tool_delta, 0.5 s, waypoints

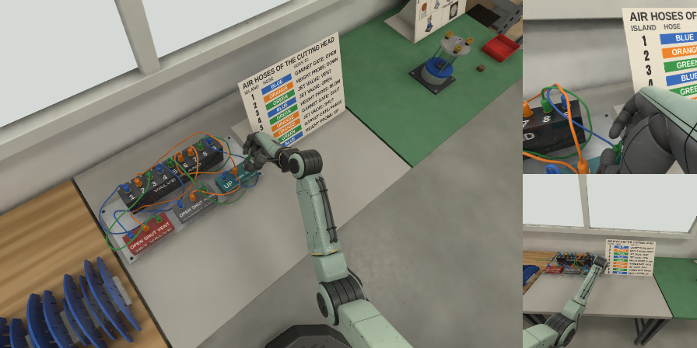R 11 864 514, -57 82 -3, -6 0 100, 8, tips 22 37 129, 24 75 131, 8 52 90, -13 48 79. Base. Camera 948, 7 88 47, 100 -7 0

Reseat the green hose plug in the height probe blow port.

R503500496500500500499t500500500i500500500m500500500r500500500 B500500500
